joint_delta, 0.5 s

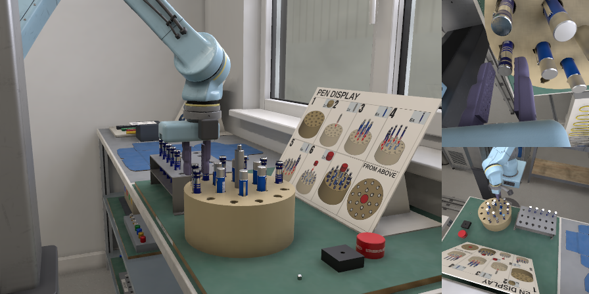R joints 42 34 -57 123 27 53 40, 96 -402 156, 0 2 -100, 1 -100 -2, 23. Torso joints 524. Camera -627 -163 350, 92 -35 -20, -36 -93 0

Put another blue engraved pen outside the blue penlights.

R455446517472406528438500
